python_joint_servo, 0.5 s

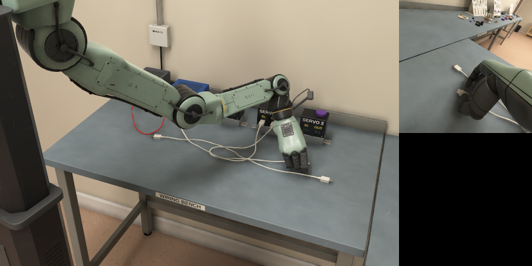R joints 23 45 45 -35 -95 132, 645 -390 9, 27 -24 -93, -85 -51 -11, 11, tips 22 35 129, 23 77 131, 8 53 89, -13 48 80. Torso joints 668. Base. Camera -501 -726 861, 71 45 -54, 53 -85 0
arm.servo_j([0.404, 0.777, 0.790, -0.615, -1.650, 2.310])
arm.gripper.move(0.011)
arm.move_thumb(0.022, 0.035, 0.129)
arm.move_index(0.023, 0.077, 0.131)
arm.move_middle(0.008, 0.053, 0.089)
arm.move_ring(-0.013, 0.048, 0.080)
torso.move(0.668)
base.move(0.000, 0.000, 0.000)

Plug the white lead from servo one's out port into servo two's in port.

arm.servo_j([0.422, 0.756, 0.847, -0.568, -1.662, 2.319])
arm.gripper.move(0.002)
arm.move_thumb(0.023, 0.042, 0.126)
arm.move_index(0.025, 0.070, 0.128)
arm.move_middle(0.008, 0.053, 0.088)
arm.move_ring(-0.013, 0.048, 0.079)
